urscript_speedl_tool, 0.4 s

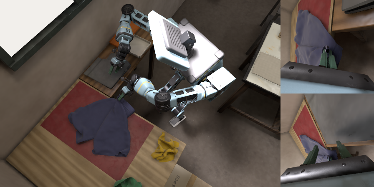R -207 1247 785, -44 79 -43, 56 62 55, 60. L -154 1332 601, -63 67 -40, 46 73 50, 3. Base. Camera 1364, 0 90 44, 100 0 0

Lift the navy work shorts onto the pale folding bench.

speedl(in_tool([0.000, 0.000, 0.000, 0.00, 0.00, 0.00]), a=5) # right
rq_move(116) # right
speedl(in_tool([-0.015, 0.048, -0.005, 0.31, -0.06, 0.12]), a=5) # left
rq_move(251) # left
set_base([0.000, 0.000, 0.000])
